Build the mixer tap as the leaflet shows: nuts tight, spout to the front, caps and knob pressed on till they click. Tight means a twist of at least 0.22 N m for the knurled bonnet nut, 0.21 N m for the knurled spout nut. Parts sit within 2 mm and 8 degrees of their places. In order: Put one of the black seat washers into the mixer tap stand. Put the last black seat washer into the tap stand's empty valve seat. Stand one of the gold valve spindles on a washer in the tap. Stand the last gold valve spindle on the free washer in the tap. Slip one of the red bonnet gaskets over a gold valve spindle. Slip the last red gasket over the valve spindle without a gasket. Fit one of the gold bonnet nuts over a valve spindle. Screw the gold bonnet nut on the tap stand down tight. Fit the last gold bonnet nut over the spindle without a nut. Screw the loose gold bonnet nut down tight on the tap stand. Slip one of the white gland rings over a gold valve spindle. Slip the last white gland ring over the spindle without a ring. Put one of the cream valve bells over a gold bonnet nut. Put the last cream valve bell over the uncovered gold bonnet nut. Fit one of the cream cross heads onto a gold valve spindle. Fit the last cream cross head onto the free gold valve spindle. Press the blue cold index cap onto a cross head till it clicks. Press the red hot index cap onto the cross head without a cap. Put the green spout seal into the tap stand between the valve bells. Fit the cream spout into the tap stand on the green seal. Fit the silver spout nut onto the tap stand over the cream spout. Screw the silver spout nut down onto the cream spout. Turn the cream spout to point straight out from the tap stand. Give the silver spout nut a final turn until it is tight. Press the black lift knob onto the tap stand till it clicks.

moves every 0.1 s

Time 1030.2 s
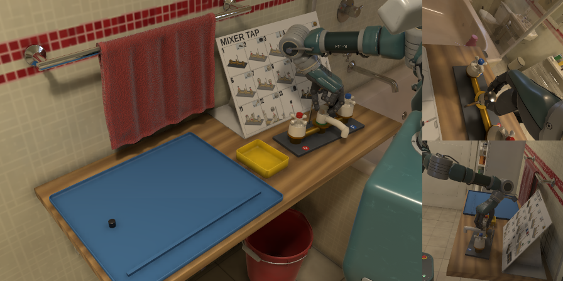C535 R582651508500600500597500475019t516530625i524564626m506565625r490543556l478542551e618585463

R501498498500519500500t499512497m500494498
R500499498500518500500
R500499498500515500500
R500499499500511500500
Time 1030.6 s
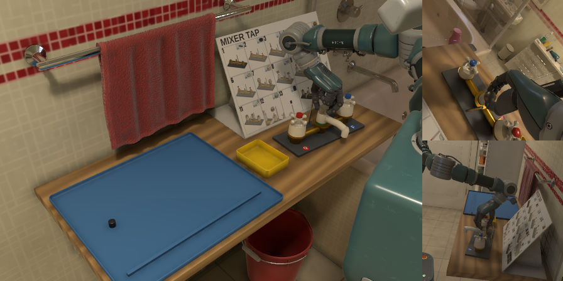C535 R582651509500600500587500451019t515530625i524564626m506565626r490543556l478542551e615585464

R500499498500506500500
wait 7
Rt501511497
Rt500505499i500498499m500497499
Rt500499500i500501500m500501500
hold
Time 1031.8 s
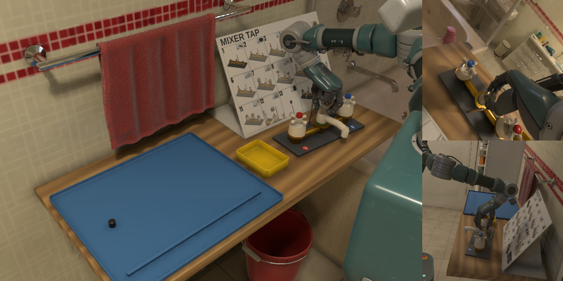C535 R582651508500600500585500447022t515528625i524565626m506566626r490543556l478542551e615585464

Rt500498500i500502500m500502500
R500499499t500498500i500502500m500502500
Rt500496500i500504500m500504500
Rt500493500i500506500m500506500r500500503l501498502
Rt500495500m500504500r500499504l500499503
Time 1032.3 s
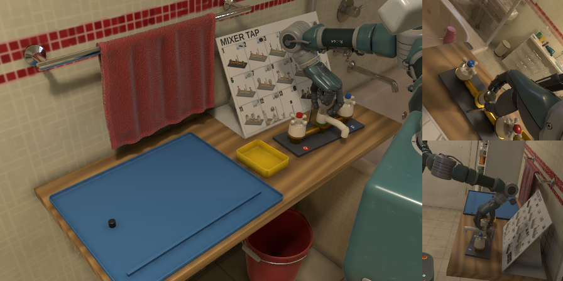C535 R582651509500600500585500447031t515524625i524569626m506570626r490543557l478542551e615585464

Rr500498507l500499504
Rl500499503
Rr500501503l501497504
Rr500500502l501498503
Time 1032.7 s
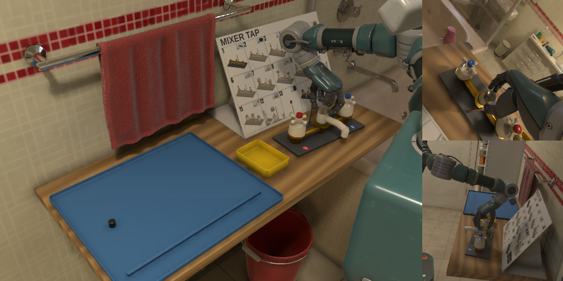C535 R582651509500600500585500447036t515521625i524572626m506572626r490541563l478539556e615585464

R500499498501497500500r500500502
R500499498501493500500l500500501
R500499498500488500500l500500501
R501499499500484500500r500499501e504496498
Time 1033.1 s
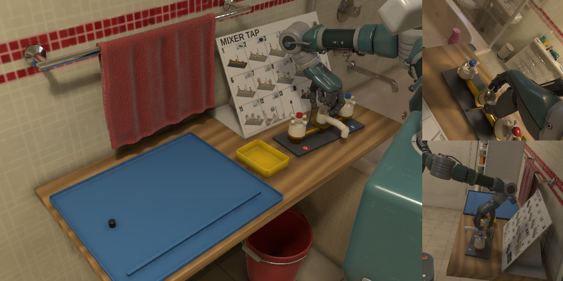C535 R582651508500600500589500455036t515521625i524572626m506572626r490541565l479538558e616585464

R501499499500479500500l500501501
R501499498500474500500
R500499498500469500500
R500500498500465500500
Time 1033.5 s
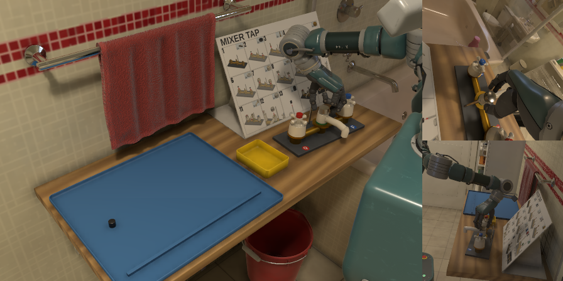C535 R582651509500600500599500488036t515521625i524572626m506572626r490540566l478539559e620585463

R500499498500464500500
R500499498500464500500
R501499499500463500500
R501500499500463500500
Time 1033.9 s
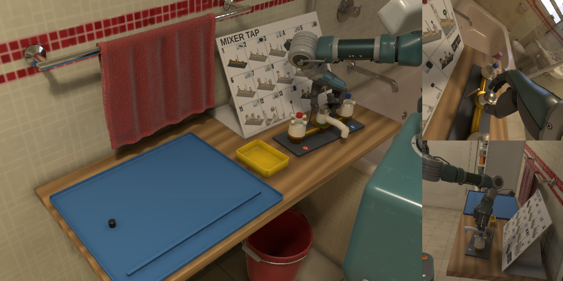C535 R582651508500600500592500539036t515521625i524572626m506572626r490540566l478539559e630588459

R500499498501463500500
R500499498501463500500
R500499498500463500500
R500500498500464500500
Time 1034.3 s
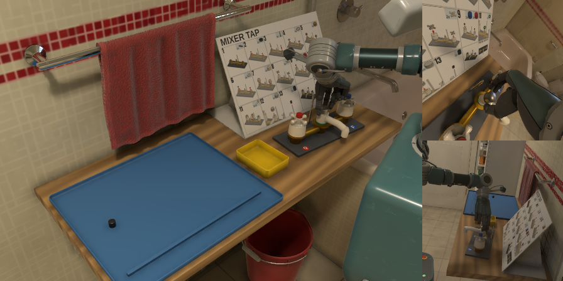C535 R582651508501600500560500580036t515521625i524572626m506572626r490540566l478539559e641593452

R500499499500466501500
R501499499500470501500e523514479
R501499499500475500500e518513482
R500500498501479500500
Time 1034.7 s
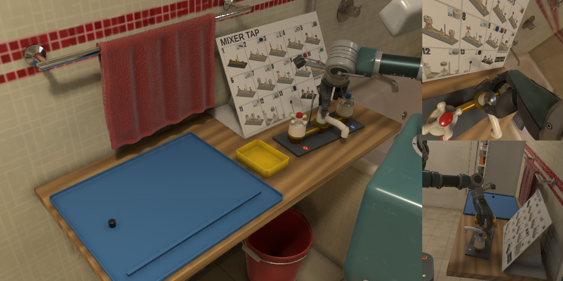C535 R582651508501600500521500598036t515521625i524572626m506572626r490540566l478539559e650598444

R499500498501484500500
R500500498500489500500
R500499499500494501500
R500499499
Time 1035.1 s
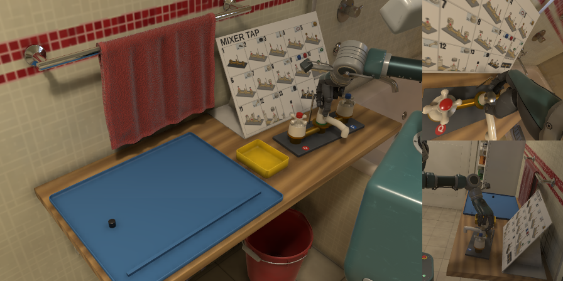C535 R582651508500600500504500600036t515521625i524572626m506572626r490540566l478539559e653599441

hold
R500499499500500500500t500503500i500498500m500498500
Rt500507500i500494500m500494500
hold
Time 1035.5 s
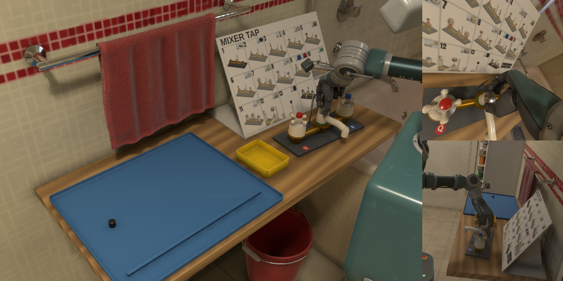C535 R582651508500600500503500600028t515525625i524569626m506569626r490540566l478539559e654599440

Rt500507500i500494500m500494500
Rt500501500i500494500m500494500
Rt500501499i500494499m500494499
Rt500504499i500498500m500498499
Rt500510498i499498499m500497498r500500499
Rt501514497i499497499m500496498r500500497l501500497
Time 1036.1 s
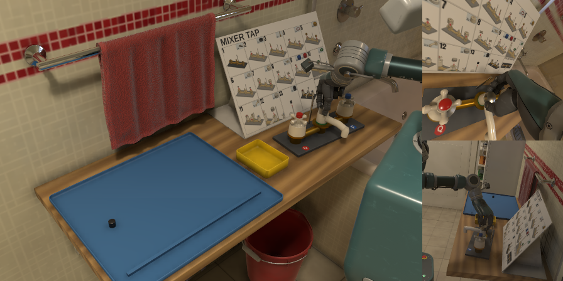C535 R582651508500600500504500600022t515527625i524563626m506564626r490540566l478539559e654599440

Rt501515496i499495498m500494498
Ri499494498r500500497
R500499499r500500497l501500498
Rl500500498
Rr500500497l500500498
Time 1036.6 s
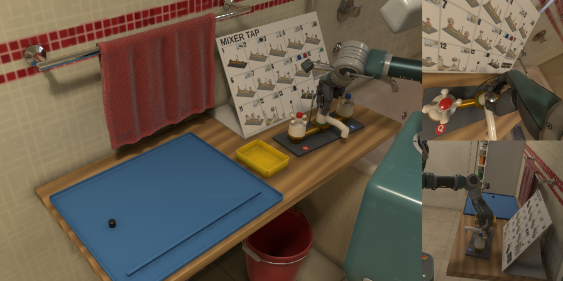C535 R582651508500600500504500600020t515529625i524563625m506564626r490540561l479539555e654599440

R500499499500502500500r500500497l500500498
R500499499500505500500
R500499499500510500500r500501498l500501498
R500499499500515500500
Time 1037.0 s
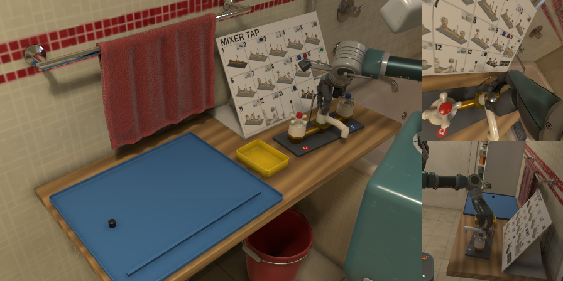C535 R582651508500600500513500599020t515529625i524563625m506564626r490540558l479540553e653599441

R500499499500518500500
R500499499500519500500r500501499l500501499
R500499499500520500500
R500498499500521499500
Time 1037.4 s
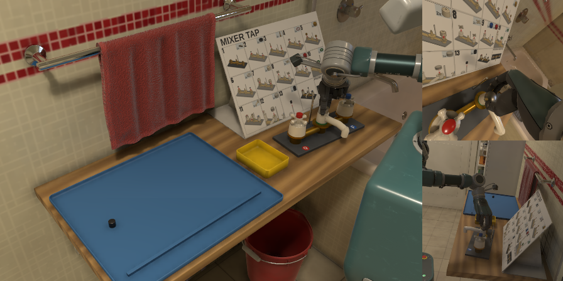C535 R582651508500600501539500592020t515529625i524563625m506564626r490541557l478541552e648595446

R500498499500521499500r499501499l500501499
R500499499500520500500
R500498499500520500500
R500498499500521500500t503513497r500502499
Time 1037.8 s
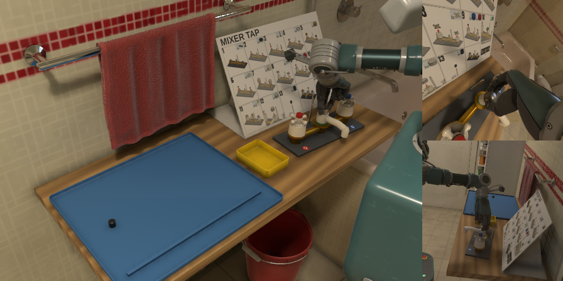C535 R582651508500600500564499577020t514529625i524563625m506564626r490542556l478542551e641592452

R500498499500521500500
R501498499500520500500
R501498499500520500500
R500499499500520500500
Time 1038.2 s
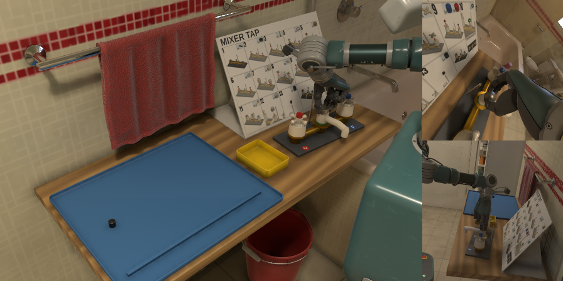C535 R582651508500600501583499555020t515529625i524563625m506564626r490543556l478542551e635589456

R500499499500521500500
R500499499500521500500
R500499499500520500500
R500498499500520500500
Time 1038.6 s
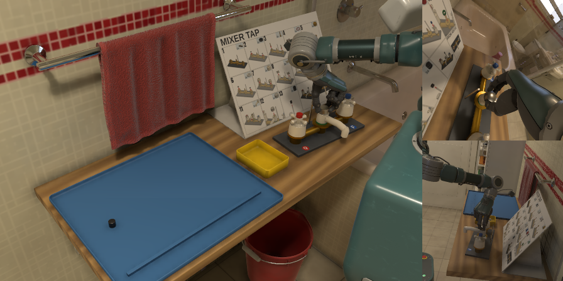C535 R582651508500600500596499529020t515529625i524563625m506564626r490543556l478542551e628587459

R500498499500520500500e485494506
R501499499500520500500e486493505
R500498499500520501500
R500498499500521501500
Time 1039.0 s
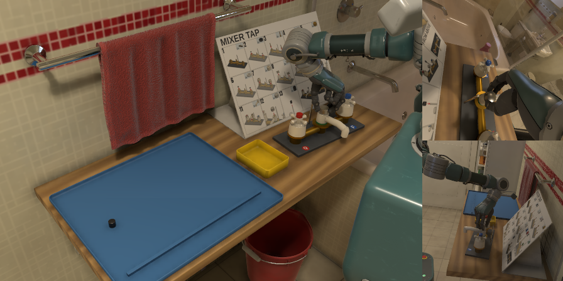C535 R582651508500600500600500501020t515529625i524563625m506564626r490543556l478542551e623585462

R500499499500521500500
R500499499500520500500
R500499499500520500500m500493497
R500499499500520500500
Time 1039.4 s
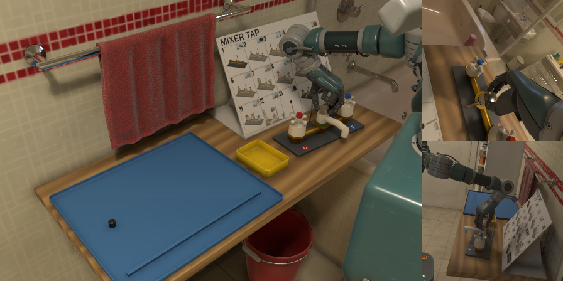C535 R582651508500600500596500472020t515529625i524563625m506564626r490543556l478542551e618584463

R500499499500520500500
R500498499500518500500
R500498499500515500500
R500498499500511501500
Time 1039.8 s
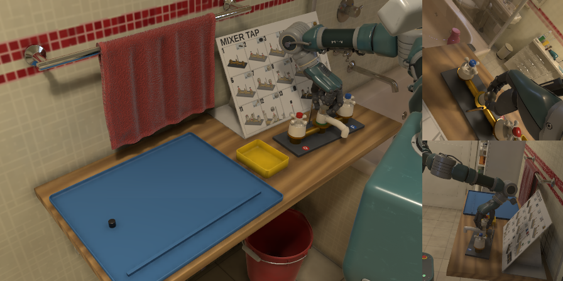C535 R582651509501600500587499450020t515530625i524564625m506565626r490543556l478542551e615585464

R500498498501506501500
hold
R500498499500500500500
hold
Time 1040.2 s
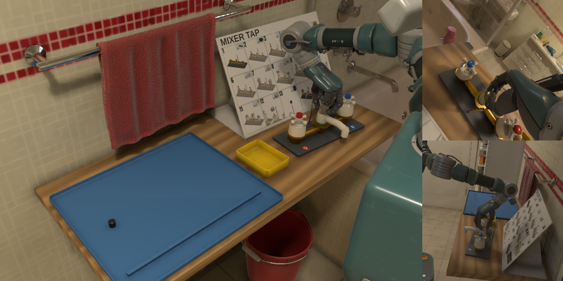C535 R582651509500600500585500447020t515530625i524564625m506565626r490543556l478542551e615585464

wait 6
Rt503512497
Rt501506499i499497500m500496499
Rt500499500i500501500m500501500
hold
Rt500498500i500502500m500501500
Rt500498500i500502500m500502500
Rt500497500i500503500m500503500
Rt500493500i500507500m500507499r500499502l500499501
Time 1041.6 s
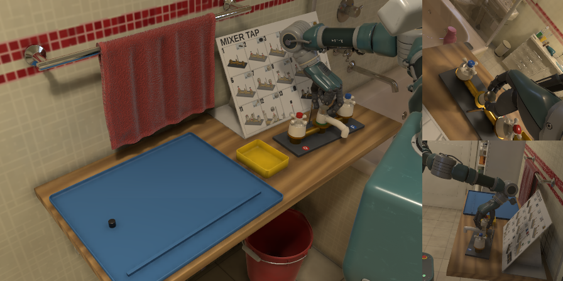C535 R582651509500600500585500447026t515527625i524567626m506569626r490543556l478542551e615585464

R501500498t500495500i500505500m500505499r500498506l501498505
Rm500502499r500498504l500498504
Ri499500500r500498506l501498506
Rr500499505
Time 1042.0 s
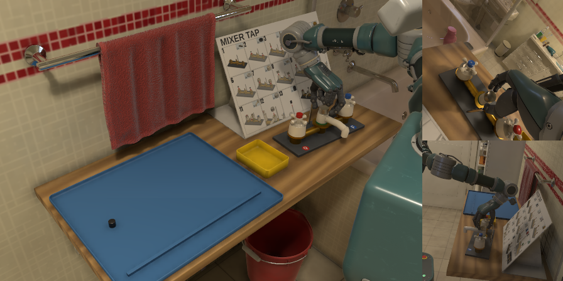C535 R582651509500600500585500447036t515522625i524572626m506573625r490541561l478540556e615585464

Rr500499505l501500504
R500499498500498500500r500500502l500500502
R500499498500494500500r500500501
R500499498500489500500
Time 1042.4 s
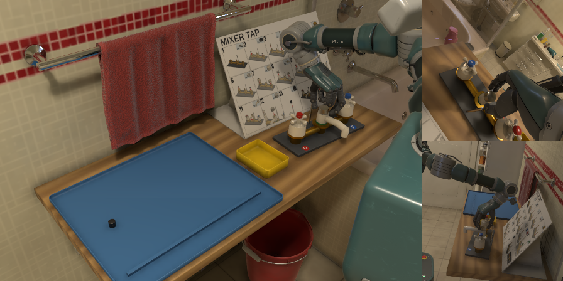C535 R582651508500600500587500450036t515522625i523572626m506573625r490540565l479539559e615585464

R500499499501484500500
R500499499500479500500
R500499498500474500500
R500499498500470500500
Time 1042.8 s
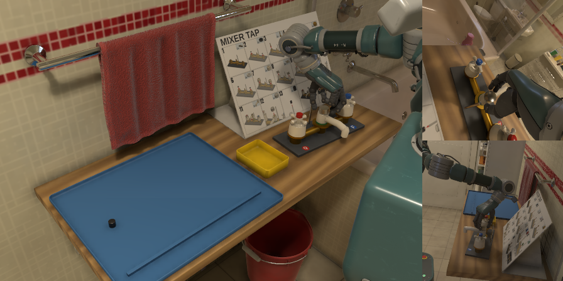C535 R582651509500600500597500477036t515522625i523572626m506573625r490540566l479539559e618585463

R501499499500466500500
R501499499500464500500
R500499499501463500500
R500499498501463500500
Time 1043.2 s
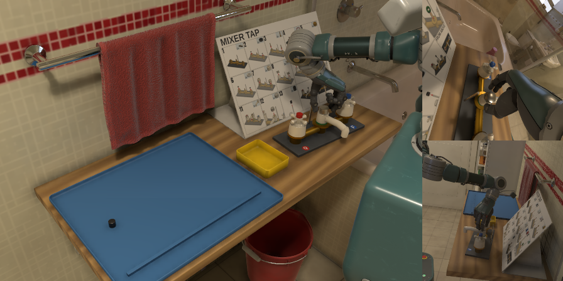C535 R582651509500600500597500526036t515522625i523572626m506573625r490540566l479539559e627587460

R500499498500463500500
R500499499500464500500
R500500499500464500500
R500500498500463500500
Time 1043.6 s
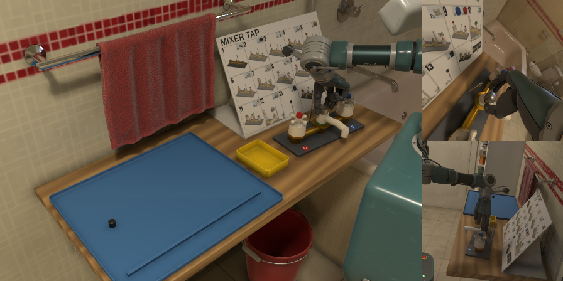C535 R582651509500600500571500570036t515522625i523572626m506573625r490540566l479539559e638591454

R501500498500463500500e530516477
R500499498501466501500e528517477
R500499499501469501500e523516479
R500499498500474500500e518511482
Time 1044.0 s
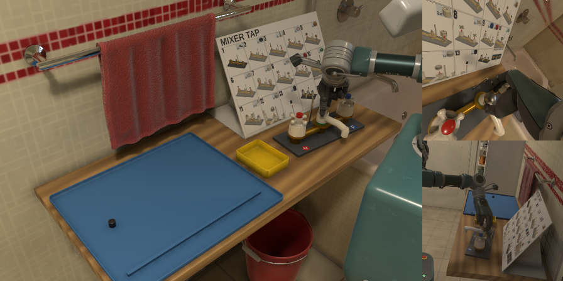C535 R582651509500600500530500595036t515522625i523572626m506573625r490540566l479539559e649597446

R500499498500479500500
R499499498500484501500
R500500498500488500500
R500499498500493500500
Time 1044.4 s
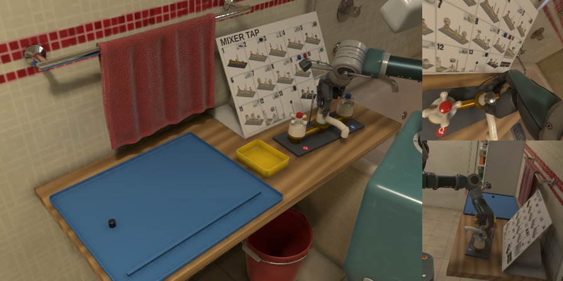C535 R582651508500600500506500600036t515522625i523572626m506573625r490540566l479539559e653599441

hold
hold
Rt500503499i500498499
Rt500507499i500494499m500495500
Ri500495500
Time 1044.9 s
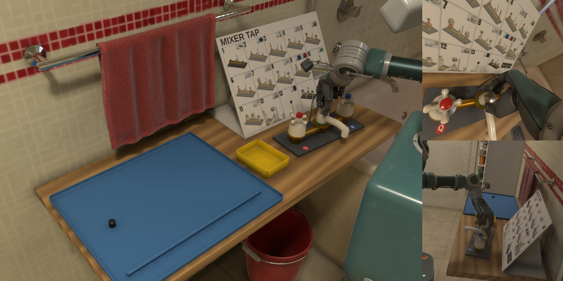C535 R582651508500600500503500600028t515526624i523568625m506570625r490540566l479539559e653599440

Rt500504500
Rt500498500i500496500m500495500
Ri500495500
Ri500495500m500495500
Rt500502500i500500499m501500500
Rt501507499i500499499m500498499r500500499l500500499
Rt501511498i499497499m500497498r500500497l501500497
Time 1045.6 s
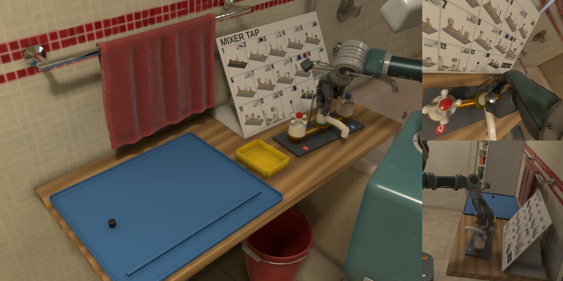C535 R582651508500600500504500600023t515526624i524564625m506565625r490540566l479539559e653599440

Rt501511498i499495499m500495498
Ri499494499m500494498r500500497l501501497
Rr500500497l501501497
Rt501510497
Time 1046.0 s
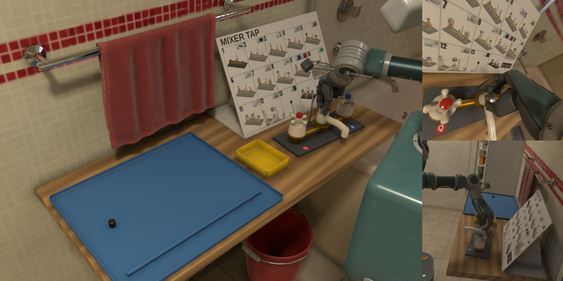C535 R582651508500600500504500600021t515528624i523563625m506564625r490540562l479540555e653599440

Rr500500497l500500498
hold
Rr500501497l500500498
hold
R500499499500502500500
R500499499500505500500r500501498l500501499
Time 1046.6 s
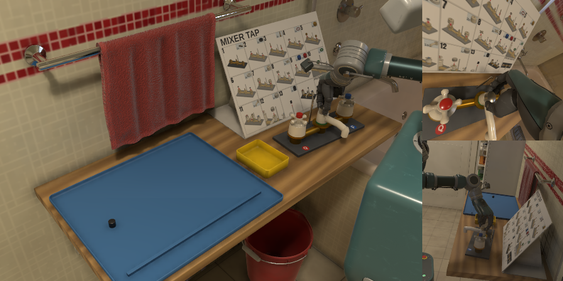C535 R582651508500600500504500600021t515528624i523563625m506564625r490541558l479540552e653599441

R500499499500509500500
R500499499500514500500
R500499499500518500500r499502499l500501499
R501499499500520500500
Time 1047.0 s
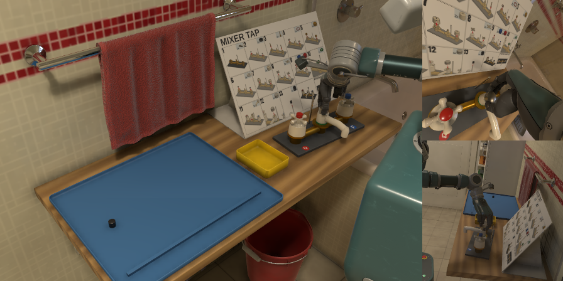C535 R582651508500600500522500598021t515528624i523563625m506564625r490542556l479541551e650597444

R501499499500520500500
R500499499500520499500
R500499499500520499500
R500499499500521500500
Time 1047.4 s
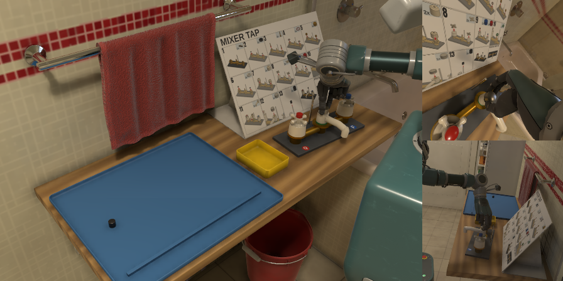C535 R582651508500600500548500587021t514527624i523563625m506564625r490543556l478542551e644593449

R500499499500521500500
R500499499500520500500
R500498499500520499500
R500498499500520500500
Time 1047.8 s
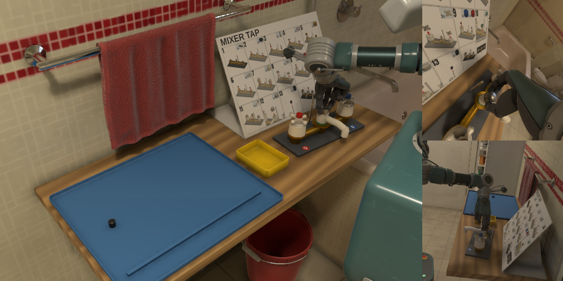C535 R582651508500600500571500570021t514528624i523563625m506564625r490543556l478542551e638590454

R500499499500521500500
R500499498500521500500
R500499498500520499500
R500499499500520500500
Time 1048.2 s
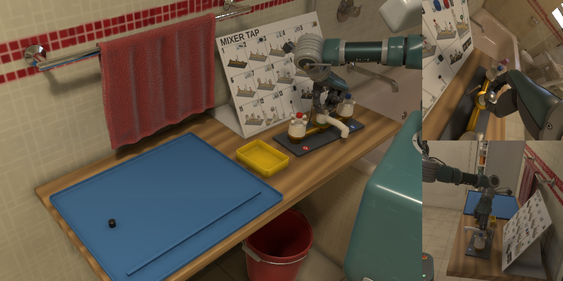C535 R582651509500600500589500546021t514528624i523563625m506564625r490543556l478542551e631588458

R500499499500520500500
R500499499500521500500
R500499499500520500500e484494506
R500499499500520500500e485493506
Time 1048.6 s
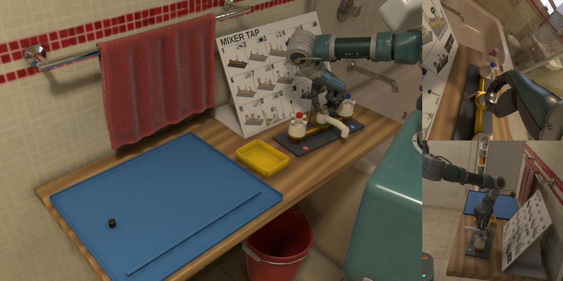C535 R582651509500600500598500519020t514528624i523562625m506564625r490543556l478542551e625586461

R500499498500520500500
R500499498500521500500
R500498498500521500500
R500498499500520500500t502508499
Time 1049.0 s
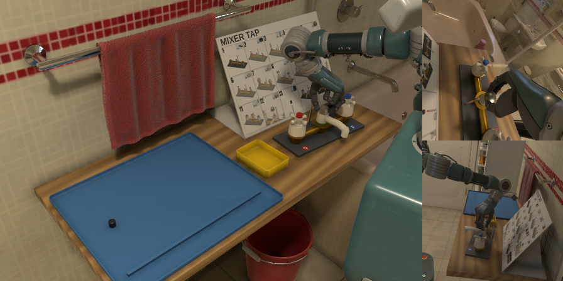C535 R582651509500600500600500490020t514528624i523563625m506565625r490543556l478542551e620584463

R500498499500520500500t502506500i500496499m499496499
R500498498500520500500t502506499
R500499498500520500500t502508498m500495498
R500499498500519500500t502506498
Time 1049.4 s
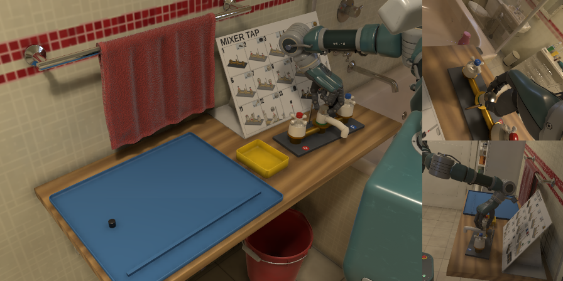C535 R582651509500600500593500463020t515529624i524563625m506565626r490543556l478542551e616584464

R500498498500515500500
R500498498500511500500
R500498498500507500500t501507498
Rt501506499
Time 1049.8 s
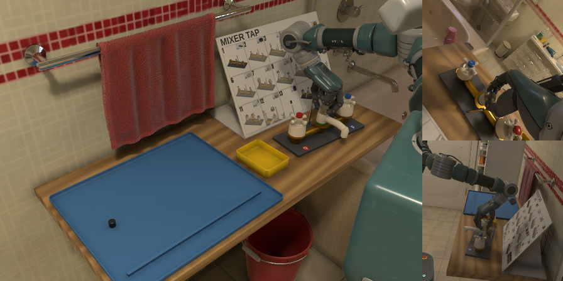C535 R582651509500600500585499447020t515528624i524563625m507565625r490543556l478542551e615585464

hold
Rl500500501
Rt501507498i498495498
Rt501506499i499496499
hold
Rt501507498i499495498
Rt501509498i499494498m499494498l501500500
hold
Rt500504499i499497499m500497499
Rt500499500i500500501m501500500l499500500
Ri500501500m501501500
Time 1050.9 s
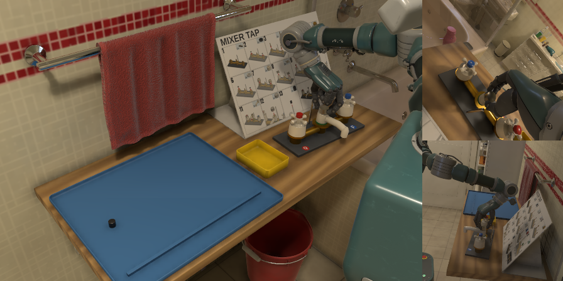C535 R582651509500600500585500447022t515528624i524564626m507566626r490543556l477542551e615585464

Rt500498500i500502500m500502500
R500499499t500498500i500502500m500502500l501500500
Rt500497500i500503500m500503500l501500500
Rt500495500i500507499m500505499r500498504l501500501
Rr500499503l501497503
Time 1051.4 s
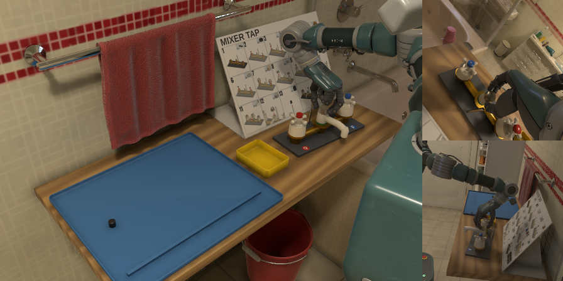C535 R582651509500600500585500447029t515524624i524568625m507569626r490543556l478542551e614585464

Ri499504500r500498507l501498506
Rr500500504l501499503
R500499498501498500500r500500504l500500502
R500499499501494500500r500500502l500500502
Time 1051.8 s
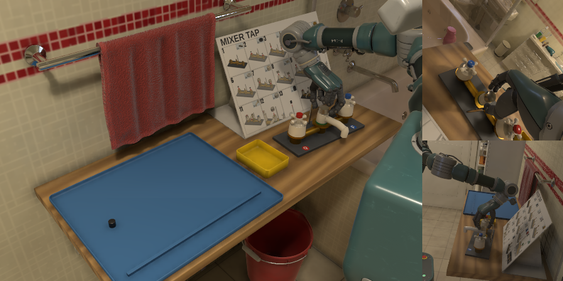C535 R582651509500600500585500448036t515522624i524572625m507572625r490542563l478540556e615585464

R501499499500489500500r500500502
R501500499500485500500
R501500498500480500500r500500501l501500502
R500499498500475500500r500499501
